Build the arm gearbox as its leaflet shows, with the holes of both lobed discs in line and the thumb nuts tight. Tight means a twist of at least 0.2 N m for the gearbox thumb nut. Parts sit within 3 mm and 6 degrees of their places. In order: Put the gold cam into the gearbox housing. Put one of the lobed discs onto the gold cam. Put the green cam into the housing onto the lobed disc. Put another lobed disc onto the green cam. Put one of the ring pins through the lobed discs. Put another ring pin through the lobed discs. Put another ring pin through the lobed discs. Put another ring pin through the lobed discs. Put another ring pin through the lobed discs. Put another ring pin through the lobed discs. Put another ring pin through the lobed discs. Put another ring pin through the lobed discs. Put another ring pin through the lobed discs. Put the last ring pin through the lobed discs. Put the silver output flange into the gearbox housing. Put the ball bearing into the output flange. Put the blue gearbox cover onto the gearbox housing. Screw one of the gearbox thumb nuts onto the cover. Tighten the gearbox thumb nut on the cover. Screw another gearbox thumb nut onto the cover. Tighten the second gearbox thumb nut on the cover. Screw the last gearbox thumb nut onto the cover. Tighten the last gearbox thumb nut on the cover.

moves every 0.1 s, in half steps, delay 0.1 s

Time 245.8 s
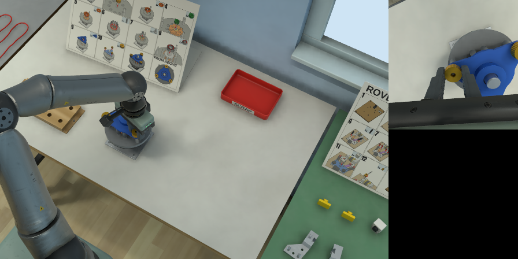C559 R470840451500600500430500572026e404742403

hold
hold
hold
hold
R500490500e492504503
R500474500e480510503
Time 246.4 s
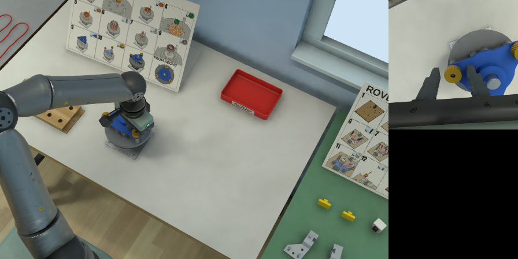C559 R470841451500600500431500572043e404742403

R499462502500480500500e476512503
R499458502500452500500e489498490
R495458504498428499500
R491460504499412502500
R487462507499404502500e549456445
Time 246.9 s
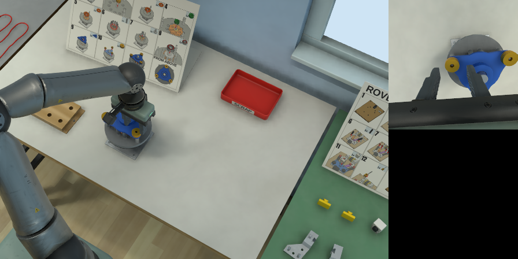C559 R469831452501600500411500546043e401741400

R488466510500402500500e552458444
R485468512500402500500
R482472513500402500500
R481474515500402500500
R479476514500402500500
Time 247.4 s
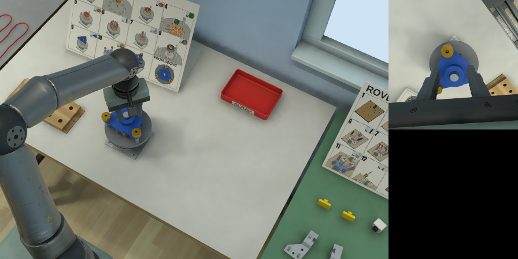C559 R465822454500600500410500456043e414731387

R478476516500402500500
R476476517500402500500
R473478517499406502500
R472478519499408502500
R474484520500424500500
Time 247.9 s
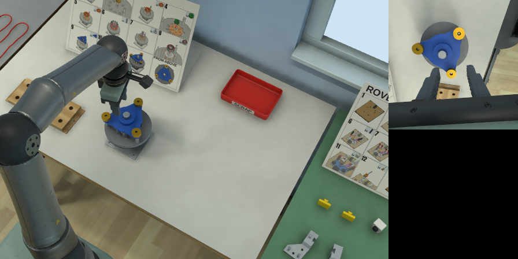C559 R459815459500600500483500402043e422728381

R478494516500452500500
R486500509500476500500e493504505
R494502503e492502503
R497502501500498500500
hold
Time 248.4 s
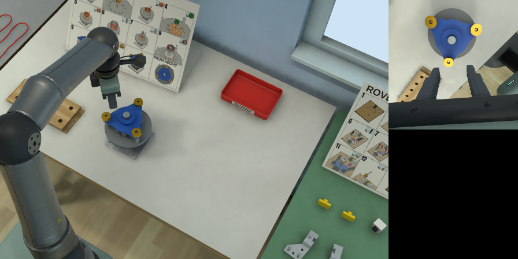C559 R454813462500600500524500403043e421729382

R500500500
hold
hold
hold
hold
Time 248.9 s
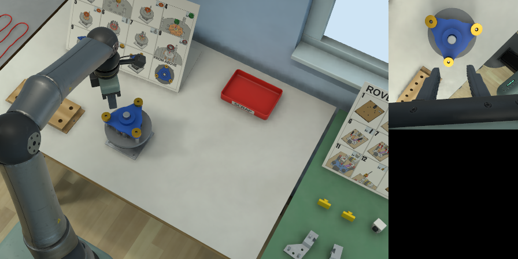C559 R454813462500600500524500403043e421728382

hold
hold
hold
hold
hold
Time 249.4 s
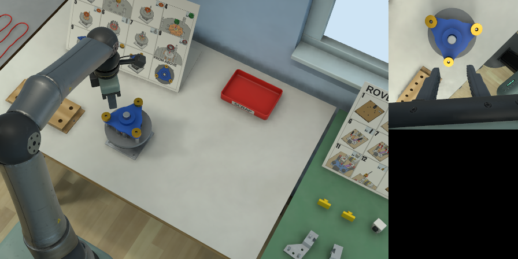C559 R454813462500600500524500403043e421728382

done
